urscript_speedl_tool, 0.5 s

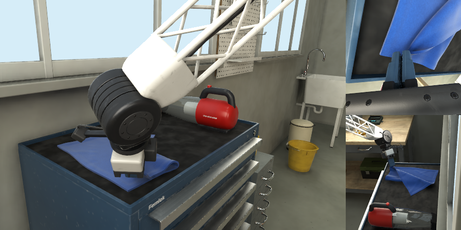R -72 266 490, 1 86 51, 1 -51 86, 3. Camera 1267, 1 28 96, 100 -3 0

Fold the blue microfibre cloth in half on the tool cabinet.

speedl(in_tool([-0.008, -0.011, -0.001, 0.00, 0.00, 0.00]), a=5)
rq_move(187)
